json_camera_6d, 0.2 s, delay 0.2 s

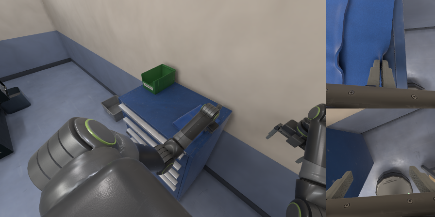R 493 160 544, 6 65 76, 50 64 -58, 110. L 243 117 768, 18 48 86, 60 64 -48, 3. Camera 1607, 0 -72 -70
{"right": {"position": [0.493, 0.160, 0.544], "rotation": [0.863, -0.415, 0.289, 0.503, 0.638, -0.584], "gripper": 0.110}, "left": {"position": [0.243, 0.117, 0.768], "rotation": [0.779, -0.603, 0.172, 0.601, 0.639, -0.480], "gripper": 0.003}}

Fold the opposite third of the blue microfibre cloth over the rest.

{"right": {"position": [0.493, 0.160, 0.544], "rotation": [0.863, -0.415, 0.289, 0.503, 0.637, -0.585], "gripper": 0.110}, "left": {"position": [0.237, 0.101, 0.763], "rotation": [0.717, -0.655, 0.236, 0.642, 0.490, -0.590], "gripper": 0.000}}
